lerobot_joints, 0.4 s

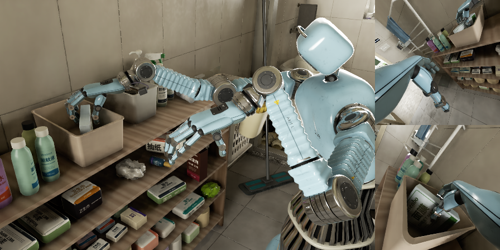R joints 103 15 14 31 5 -54 -1, 906 -69 496, 23 5 -97, 96 15 23, 45, tips 16 57 128, 25 118 127, 6 118 127, -12 117 122, -28 120 106. L joints 72 64 -7 118 58 -106 44, 599 224 518, 0 0 -100, -100 0 0, 108, tips 16 -23 126, 25 -155 127, 6 -155 127, -11 -156 122, -28 -156 103. Torso joints 192. Camera 734 926 953, -14 -88 -45, -99 15 1
{"right_j1.pos": 103.0, "right_j2.pos": 15.0, "right_j3.pos": 13.7, "right_j4.pos": 31.0, "right_j5.pos": 5.2, "right_j6.pos": -54.5, "right_j7.pos": -1.4, "right_grip.pos": 41, "right_thumb_x.pos": 16.0, "right_thumb_y.pos": 57.0, "right_thumb_z.pos": 127.8, "right_index_x.pos": 24.8, "right_index_y.pos": 118.3, "right_index_z.pos": 127.1, "right_middle_x.pos": 6.3, "right_middle_y.pos": 117.9, "right_middle_z.pos": 127.3, "right_ring_x.pos": -11.5, "right_ring_y.pos": 117.4, "right_ring_z.pos": 122.4, "right_little_x.pos": -27.9, "right_little_y.pos": 120.4, "right_little_z.pos": 106.3, "left_j1.pos": 72.0, "left_j2.pos": 64.4, "left_j3.pos": -6.5, "left_j4.pos": 117.8, "left_j5.pos": 58.3, "left_j6.pos": -106.4, "left_j7.pos": 43.8, "left_grip.pos": 100, "left_thumb_x.pos": 16.1, "left_thumb_y.pos": -22.9, "left_thumb_z.pos": 126.4, "left_index_x.pos": 24.9, "left_index_y.pos": -155.2, "left_index_z.pos": 127.3, "left_middle_x.pos": 6.5, "left_middle_y.pos": -155.1, "left_middle_z.pos": 127.3, "left_ring_x.pos": -11.4, "left_ring_y.pos": -155.8, "left_ring_z.pos": 122.4, "left_little_x.pos": -28.0, "left_little_y.pos": -155.7, "left_little_z.pos": 103.1, "t1.pos": 192.2}

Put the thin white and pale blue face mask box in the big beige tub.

{"right_j1.pos": 103.4, "right_j2.pos": 15.1, "right_j3.pos": 13.7, "right_j4.pos": 30.5, "right_j5.pos": 5.2, "right_j6.pos": -54.4, "right_j7.pos": -1.4, "right_grip.pos": 57, "right_thumb_x.pos": 15.9, "right_thumb_y.pos": 49.2, "right_thumb_z.pos": 127.6, "right_index_x.pos": 24.8, "right_index_y.pos": 129.2, "right_index_z.pos": 127.6, "right_middle_x.pos": 6.3, "right_middle_y.pos": 129.3, "right_middle_z.pos": 127.4, "right_ring_x.pos": -11.5, "right_ring_y.pos": 129.6, "right_ring_z.pos": 122.4, "right_little_x.pos": -27.2, "right_little_y.pos": 129.5, "right_little_z.pos": 105.8, "left_j1.pos": 71.9, "left_j2.pos": 64.4, "left_j3.pos": -6.4, "left_j4.pos": 117.9, "left_j5.pos": 58.3, "left_j6.pos": -106.4, "left_j7.pos": 43.8, "left_grip.pos": 100, "left_thumb_x.pos": 16.1, "left_thumb_y.pos": -22.9, "left_thumb_z.pos": 126.4, "left_index_x.pos": 24.9, "left_index_y.pos": -155.2, "left_index_z.pos": 127.3, "left_middle_x.pos": 6.5, "left_middle_y.pos": -155.1, "left_middle_z.pos": 127.3, "left_ring_x.pos": -11.4, "left_ring_y.pos": -155.8, "left_ring_z.pos": 122.4, "left_little_x.pos": -28.0, "left_little_y.pos": -155.7, "left_little_z.pos": 103.1, "t1.pos": 192.2}
